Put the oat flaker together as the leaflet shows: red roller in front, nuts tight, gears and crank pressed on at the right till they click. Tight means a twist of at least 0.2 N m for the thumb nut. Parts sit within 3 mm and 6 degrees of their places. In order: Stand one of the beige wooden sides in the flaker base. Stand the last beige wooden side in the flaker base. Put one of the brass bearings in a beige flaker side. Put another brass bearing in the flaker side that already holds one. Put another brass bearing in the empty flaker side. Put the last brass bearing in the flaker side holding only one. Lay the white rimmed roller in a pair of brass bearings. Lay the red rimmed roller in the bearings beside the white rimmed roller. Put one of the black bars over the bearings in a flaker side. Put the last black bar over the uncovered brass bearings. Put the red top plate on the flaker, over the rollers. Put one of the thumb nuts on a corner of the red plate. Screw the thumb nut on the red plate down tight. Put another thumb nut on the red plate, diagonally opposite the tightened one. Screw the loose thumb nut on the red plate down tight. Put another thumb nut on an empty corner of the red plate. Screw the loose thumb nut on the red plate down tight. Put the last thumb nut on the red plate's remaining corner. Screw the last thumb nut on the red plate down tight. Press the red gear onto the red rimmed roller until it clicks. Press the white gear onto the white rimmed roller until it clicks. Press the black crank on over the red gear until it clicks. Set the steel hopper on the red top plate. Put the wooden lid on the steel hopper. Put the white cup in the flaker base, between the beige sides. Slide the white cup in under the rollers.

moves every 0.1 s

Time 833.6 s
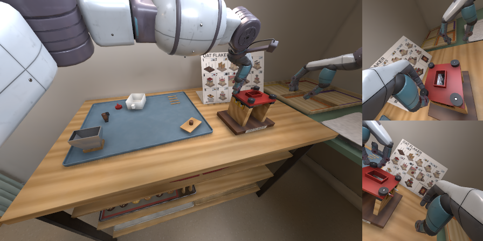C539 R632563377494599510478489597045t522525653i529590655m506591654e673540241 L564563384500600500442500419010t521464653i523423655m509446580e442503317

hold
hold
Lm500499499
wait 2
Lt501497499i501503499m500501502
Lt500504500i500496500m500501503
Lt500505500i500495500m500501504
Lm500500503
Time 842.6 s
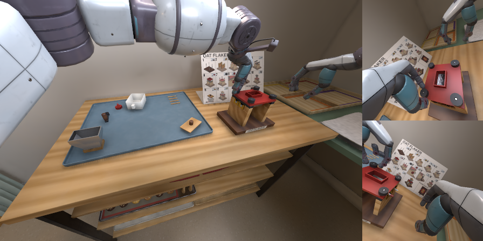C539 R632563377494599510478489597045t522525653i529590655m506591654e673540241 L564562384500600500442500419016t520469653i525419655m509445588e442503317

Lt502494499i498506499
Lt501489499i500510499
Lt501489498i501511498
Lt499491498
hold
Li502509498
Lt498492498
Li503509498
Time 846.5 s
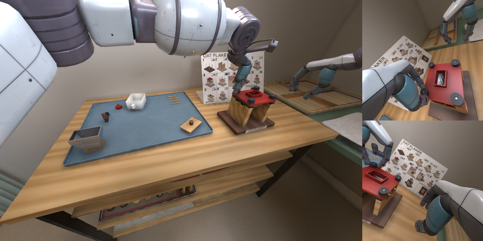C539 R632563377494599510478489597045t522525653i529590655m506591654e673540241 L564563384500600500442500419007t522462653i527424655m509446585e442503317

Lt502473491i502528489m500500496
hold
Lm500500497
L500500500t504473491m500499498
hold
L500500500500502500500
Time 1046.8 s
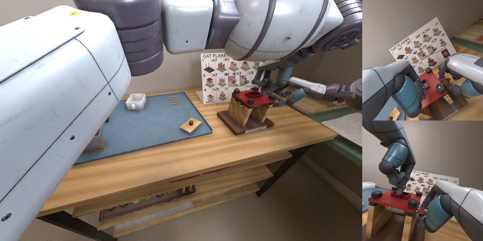C539 R604574378446578531479452585014t522535653i523582655m509556578e674539232 L584560369501600501523500403000t530445600i526442653m508446593e478507315

R498500500
hold
hold
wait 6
R499500500
hold
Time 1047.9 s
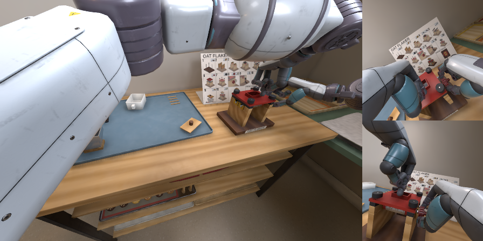C539 R604574378446578531479452585014t522535653i523582655m509556578e674539232 L584560369501600501523500403000t530445600i526442653m508446593e477507315

R498500499
hold
R499501499
R499501499
hold
R498500499
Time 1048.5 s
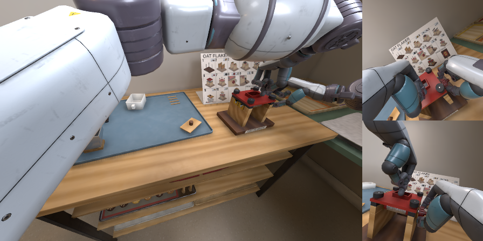C539 R603574377446578531479452585014t521535653i523582655m509556578e674539232 L584560369501600501523500403000t530445600i526442653m508446593e477507315

hold
hold
R498500500
hold
R498500499
R498499499
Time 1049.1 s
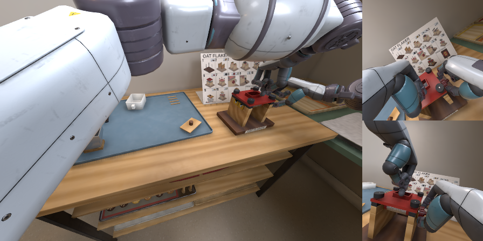C539 R603574377446578531479452585014t521535653i523582655m509556578e674539232 L584560369501600501523500403000t530445600i526442653m508446593e477507315

hold
hold
hold
Rt504508498
hold
hold
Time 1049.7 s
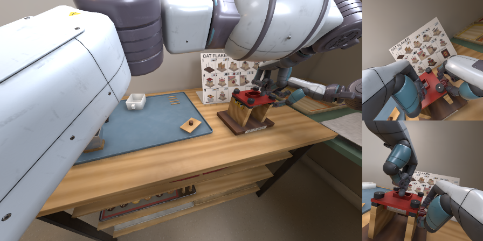C539 R603574377446578531479452585014t521535652i523582655m509556578e674539231 L584560369501600501523500403000t530445600i526442653m508446593e477507315

hold
R497500499
hold
hold
R497499499
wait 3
R497500499
hold
hold
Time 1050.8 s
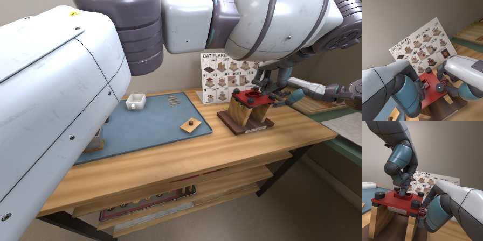C539 R602574377446578531479452585013t522536652i523582655m509556578e674538231 L584560369501600501523500403000t530445600i526442653m508446593e477507315

R497500500
hold
R497500499
hold
hold
R497501500t500507499i501491498
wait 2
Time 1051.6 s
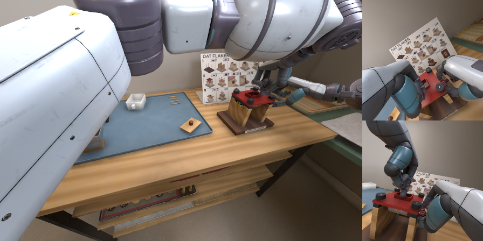C539 R602573377446578531479452585015t522535653i523584655m509556578e674538232 L584560369501600501523501403000t529446600i525437655m508446593e477507316

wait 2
R499502501
R499503502
R499504502
R500504502
hold
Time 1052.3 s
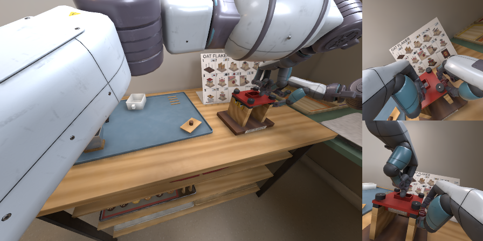C539 R602573377446578531479452585016t522534653i523583655m509556578e674538232 L584560369501600501523501403000t529446600i525437655m508446593e478507316

R501504502
hold
R502503502
Ri501492498
hold
R502503502
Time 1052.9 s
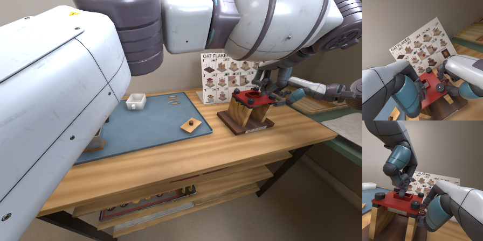C539 R603573377446578531479452585011t522537653i523580654m509556578e674538232 L584560369501600501523501403000t530446600i526441653m508446593e478507315

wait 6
R501501501500500500500
hold
R501501501
hold
R500500500
hold
R501501501
hold
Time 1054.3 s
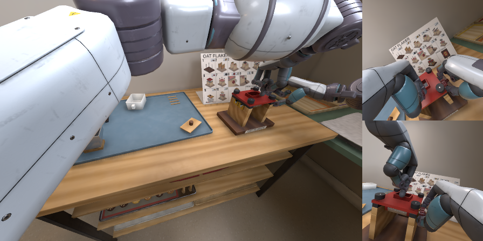C539 R603573377446578531479452585011t522537653i523580654m509556578e674538232 L584560369501600501523500403000t530446600i526441653m508446593e478507315

R500500500
hold
Rt500508498
hold
Rt500506499i501494499
Rt500502500i500498500
Rt500499500i500501500
hold
Rt500499500
Rt500499500i500501500
Rt500497500i500503500
Rt500492500i499508500m500499504
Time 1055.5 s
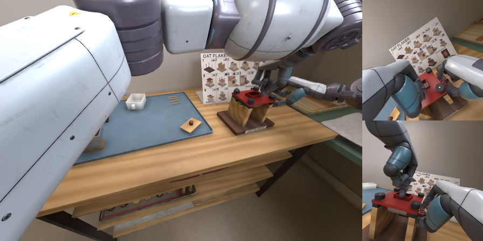C539 R602573377446578531479452585016t522534653i523583654m509556578e674538231 L584560369501600501523500403000t530446600i526441653m508446593e478507315

Rt500490500i499509500m500499507
Ri499506500m500500507
Rm500500508
Rm500500507
Rm500499506
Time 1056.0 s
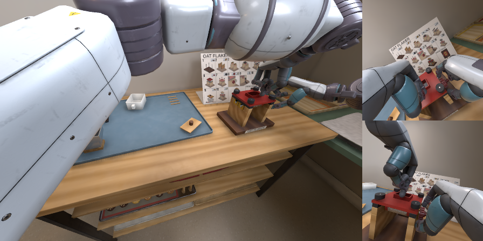C539 R602573377446578531479452585028t522525653i522591654m509555590e674538231 L584560369501600501523500403000t530446600i526441653m508446593e478507315

hold
hold
R507500502 L498494501
R514500504 L495487501
R517494506499501499500 L492477502
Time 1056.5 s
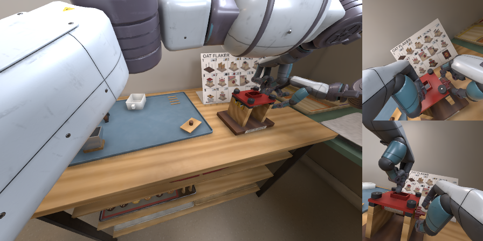C539 R606573378446578531479452585028t522524653i522591654m509554592e674538231 L583557369501600501523500403000t530446600i526441653m508446593e477506315

R514485508498500498500 L488472502
R505470509497499495500 L482475503e484486498
R495459510494499492500 L477482503500501500500
R488452509493499489500 L470487502
R485450508492500489500 L464489501499501500500
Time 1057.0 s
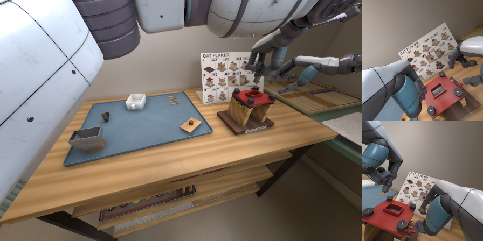C539 R606554382456587523472463588028t522524653i522591654m509554592e673543240 L571545370501600501522501403000t530446600i526441653m508446593e467499315

R483461505494499490500 L457490501499501500500e457493502
R482476502495497491500 L452490500499502500500
R476487500497495492500 L448490499e448494498
R470492499498495492500e490505529 L445492498499501501500
R464494499498494492500 L444493497499501501500
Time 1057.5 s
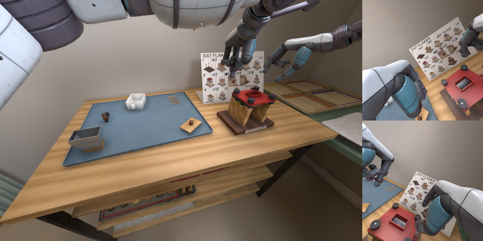C539 R594545382468594514462474589028t522524653i522591654m509554592e668549258 L545541369500600501520501402000t530446600i526441653m508446593e441497314

R462492498498494493500 L445493496499502501500
R457494496498494493500 L447495496e448502491
R454495494498495493500 L449496496499501500500
R451495493498495493500 L449498496499501500500
R448495493498494493500i500501500 L448500496499501501500e452505485
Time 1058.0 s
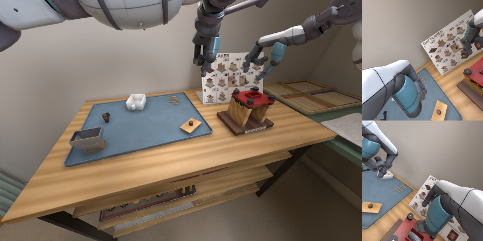C539 R571542379479597508450482585028t522524653i522591654m509554592e660551275 L517540367500600500517500401000t530446600i526441653m508446593e413499310

R447495494498494493500e476497540 L449500497499501501500
R446495494498494493500 L451499497e456505481
R445495494498494493500 L451499496
R443497494498494494500t500499500i500501500e467493541 L451498496500501500500e457506478
R444498494498495494500 L450500496
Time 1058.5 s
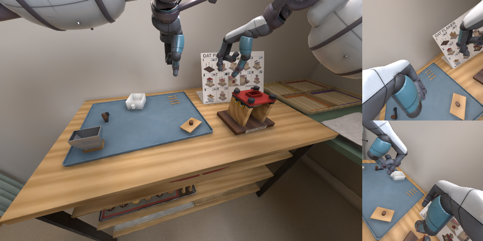C539 R542540375491600503440492580029t522524653i522592654m509554592e645548296 L491538364500600500516500401000t530446600i526441653m508446593e389501299

R447498495498495493500t500498500 L449500497
R450500494498494493500 L450501498e462510475
R452502494499493494500 L451502499
R453503493499492497500e469494524 L452501497
R453503492500490499500i500501500 L451500495
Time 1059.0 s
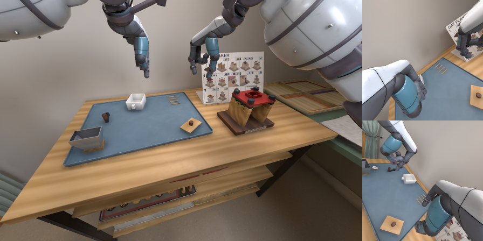C539 R517541372500600500430500571030t522523653i522593654m509554592e626545313 L464540363500600500516500401000t530446600i526441653m508446593e369508285

R455502492500489500500 L451499494500501500500
R456504493500488500500t500499500i500502500 L451500494e469512468
R455504495500488501500e470501518 L452501494
R453506494500488501500 L453502492
R452505492500489501500 L453502493
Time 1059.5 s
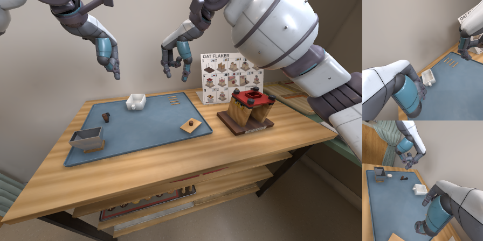C539 R492543368500600501416500555032t522522653i522595654m509554592e610545323 L439540359500600500515500401000t530446600i526441653m508446593e353514268

R451507491500489500500 L453504494
R451506491500489500500 L452505495499501500500
R452507492500489500500e464500514 L451505495e480512467
R453509492500489501500 L450504495
R454510493500489501500 L451503494
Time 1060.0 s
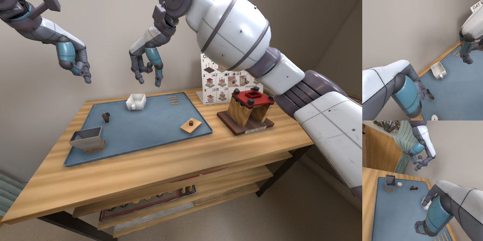C539 R467547364500600500407500537032t522522653i522595654m509554592e590546331 L413542356500600499514499401000t530446600i526441653m508446593e342522251

R454512492500488500500 L451505494
R453511490500488500500e463503509 L451506494500501501500e487511468
R455510490500489501500 L451507494
R458510491500489501500 L452505493
R459511491501489501500 L452505495
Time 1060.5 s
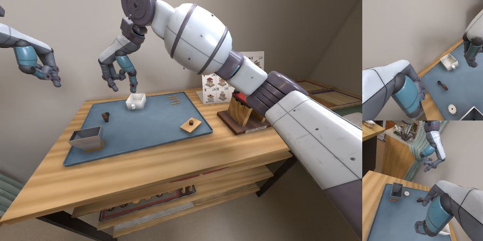C539 R443552359500600500401500516032t522522653i522595654m509554592e570548335 L387544353500600499513500401000t530446600i526441653m508446593e335528235

R459514491501489500500 L452505497501500500500e493508475
R460514492500489500500 L452506497
R462515492500489501500 L452506496
R464517492500489501500 L452509496500501500500
R465518493500489500500e468505498 L453509497
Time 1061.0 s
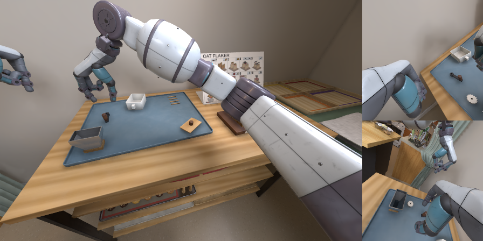C539 R423560354500600500400500496032t522522653i522595654m509554592e551552336 L362548351500600500511500401000t530446600i526441653m508446593e332533223

R464519492500490500500 L457509497
R464521491500491501500 L463507496
R467529491500492501500 L473506496
R472534493501493500500 L482505497
R477534493501494500500 L491502499
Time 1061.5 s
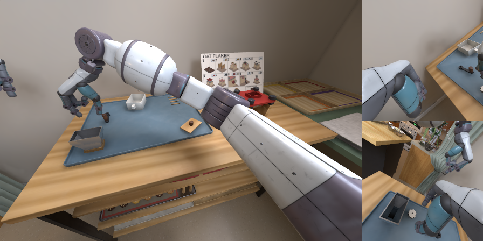C539 R406575350500600500402501480032t522522653i522595654m509554592e534558333 L347552349500600500511500401000t530446600i526441653m508446593e331536217

R481528493500495501500e487507497 L497500500
R486521494500496501500e494498500
R491513497e497494501 Le500498500
R495508499500499500500
hold
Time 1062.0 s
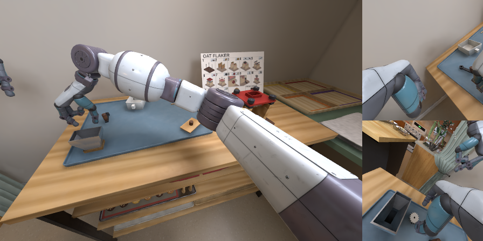C539 R400583348500600500403500475032t522522653i522595654m509554592e530558333 L346551349500600500511500401000t530446600i526441653m508446593e331535217

hold
hold
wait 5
R500501500
R500503500i500499500
R500506500
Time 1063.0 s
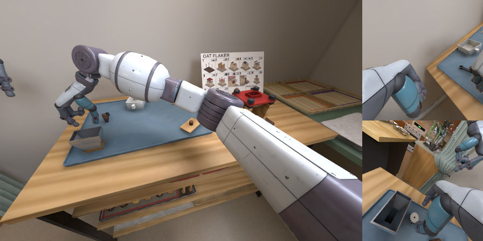C539 R400584348500600500403500475032t522522653i522595654m509554592e530559332 L346552349500600500511500401000t530446600i526441653m508446593e331535217

R501508500500500501500
R500510500t500503500i500498500
R499511501500500501500t500507500i500495500m500500497
R499512500t500501500i499500500m500500501
R500513500500500501500t500503500i500496500m500500499e504506500
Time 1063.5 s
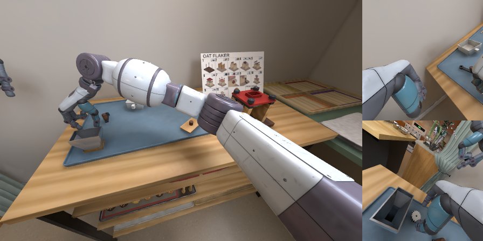C539 R400589348499600500403499475026t522526653i522591654m509554591e531563332 L346552349500600500511500401000t530446600i526441653m508446593e331535217

R501513500t500497500i500502500m500500502
R501513500i500501500
R500511500500500501500
R499509500t500500501i499500500
R499506500t500501500i500499500
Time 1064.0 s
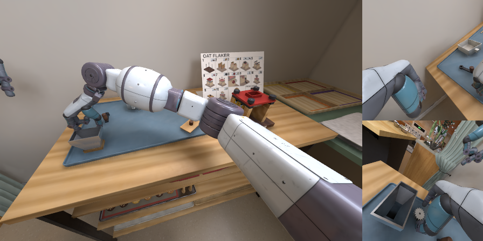C539 R400595348497600500403497475029t521523653i522592655m509554593e532566332 L346552349500600500511500401000t530446600i526441653m508446593e331535217

R500504500t500501500
R500502500
hold
hold
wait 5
R500501500
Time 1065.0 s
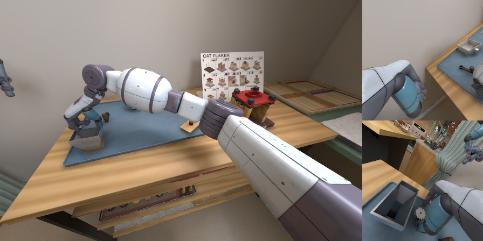C539 R400596348497600500403497475028t522524653i522592655m509554593e532567332 L346552349500600500511500401000t530446600i526441653m508446593e331535217

R499502499t500501500i500499500
R499503499t500505500i500495500m500500499
R500502499t500501500i500499500m499500500
R500501499t500504500i501496500m500500499
R500501499t500498500i500501500m500500501
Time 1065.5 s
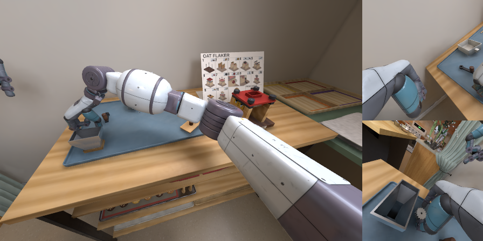C539 R400597348497600500403497475023t522528653i522588655m509554592e532567331 L346552349500600500511500401000t530446600i526441653m508446593e331535217

R500502500
hold
R500501500
R500501500
hold
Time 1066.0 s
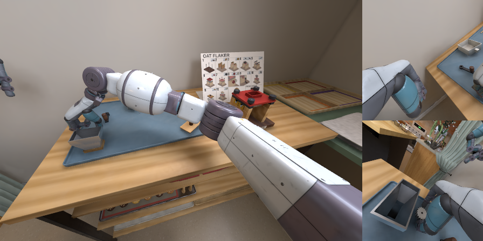C539 R400598348497600500403497475026t522525653i522590655m509554593e532568331 L346552349500600500511500401000t530446600i526441653m508446593e331535217

R500501500
R500501500
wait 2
R500501500
Rt500502500i500499500
R500501501t500503500i500497500m500500499
R499501501t500507499i500493499m500500496
Rt500509499i501491499m500499496
Rt500510499i501492499m500500496
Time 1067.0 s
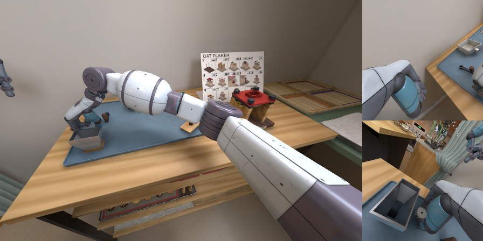C539 R400598348498600500403498475017t522531653i523583654m509554589e532568331 L346552349500600500511500401000t530446600i526441653m508446593e331535217

R499501500t500505500i500497500m500500496
Rt501507499i501495499m500500496
Rt500506499m500500496
Rt500509498i501492498m500500496
Rm500500496
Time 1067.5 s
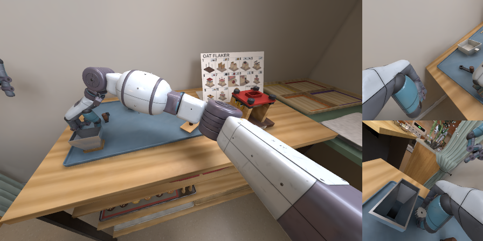C539 R399598348498600500403498475015t522533653i523582654m509554583e532568331 L346552349500600500511500401000t530446600i526441653m508446593e331535217

Rm500500496
Rm500501497
hold
hold
R500500501
R500499501
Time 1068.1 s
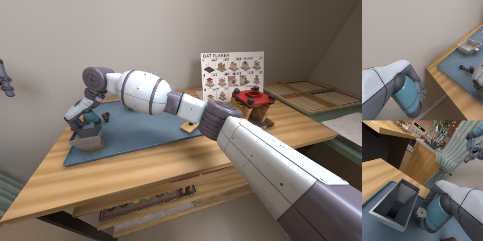C539 R399598348498600500403498475015t522533653i523582654m509555579e532568331 L346552349500600500511500401000t530446600i526441653m508446593e331535217

R500498501
R500496500
R500494500
R499493500
R500493501
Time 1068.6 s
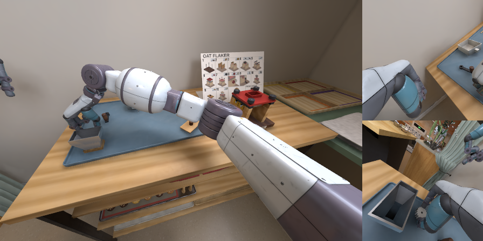C539 R399596348497600500403497475015t521533653i523582654m509555579e531567331 L346552349500600500511500401000t530446600i526441653m508446593e331535217

R500493501
R500494501
R500495500
R500496501
hold
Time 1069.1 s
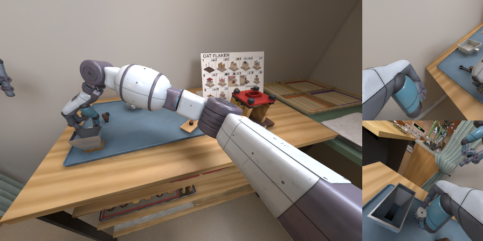C539 R399593349497600500403497475015t521533653i523582654m509555579e531565332 L346552349500600500511500401000t530446600i526441653m508446593e331535217

hold
R500500500
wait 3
R501496502
R502492503499501500500e502492502
R504486505499503500500
R507481508500504499500
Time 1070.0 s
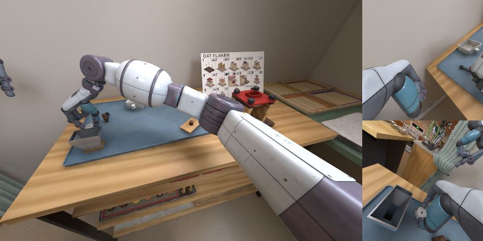C539 R401588350497600500403497478015t521533653i523582654m509555579e532562332 L346552349500600500511500401000t530446600i526441653m508446593e331535217

R510476510500505499500
R512472511500506499500
R513473511500506499500
R513476510500506499500
R515480509500506499500
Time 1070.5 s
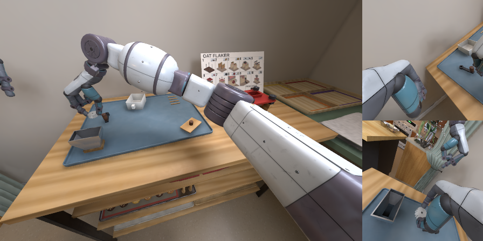C539 R407575356499600500401499488015t521533653i523582654m509555579e536555334 L346551349500600500511500401000t530446600i526441653m508446593e331535217

R517484509500506499500e515488503
R518487509499506499500
R519489509499507499500
R521492508498508499500
R522492507498508499500t502508499m500501499
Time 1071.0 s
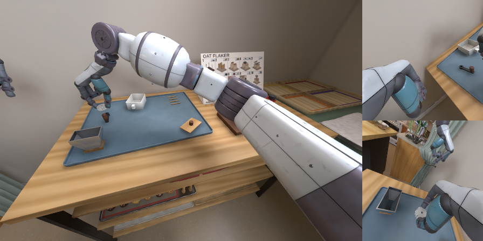C539 R417569361501600498400501501015t521533653i523582654m509555579e545551336 L346552349500600500511500401000t530446600i526441653m508446593e331535217

R524492507499507499500e524494502
R526492506499507499500
R527492507499507499500
R528492508499507499500
R529494508498508499500
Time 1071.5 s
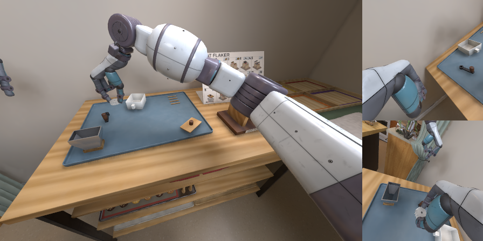C539 R431565364502600496401502515016t523533653i523582654m509556579e557548336 L346551349500600500511500401000t530446600i526441653m508446593e331535217

R530495507498508499500e527496498
R531496507498507499500
R533495507499507499500t499508498
R533497507499508499500
R532495507499508499500
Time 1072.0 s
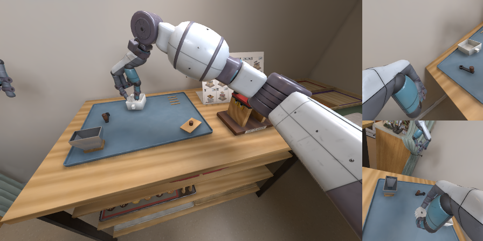C539 R448563368502600494404504529016t522533653i523583654m509556579e572548335 L346552349500600500511500401000t530446600i526441653m508446593e331535217

R532496506498507499500e528496495
R532496505498507499500
R532497505499508499500
R531497506499508499500
R531497506498507499500
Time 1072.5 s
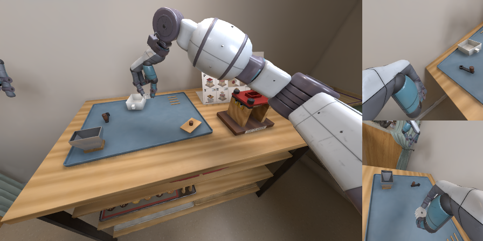C539 R465561371502600491409505542016t522533653i523583654m509556579e587548332 L346552349500600500511500401000t530446600i526441653m508446593e331535217

R532496506498507499500
R532496505499507499500e526495492
R532495504499507499500
R531495503498508499500
R530495504498508499500
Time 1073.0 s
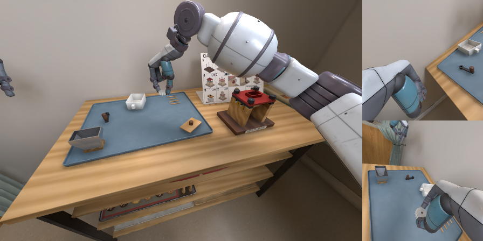C539 R482559373502599488416508554016t522533653i523582654m509556579e600546328 L346551349500600500511500401000t530446600i526441653m508446593e331535217

R531495504497508500500
R533494505495508501500e524498489
R532494506495508502500
R531493506495509502500
R531493505495509501500
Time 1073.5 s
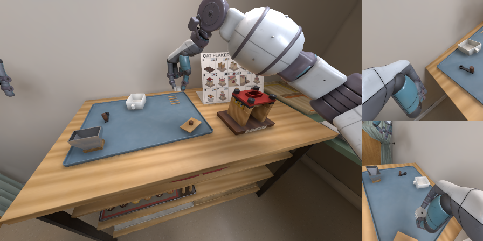C539 R498555375496598480425510565016t522533653i523582654m509556579e612545322 L346551349500600500511500401000t530446600i526441653m508446593e331535217

R532493503494509501500
R533493504495508502500e522497487
R534494505495508502500
R533495505495508501500
R531496504495509501500
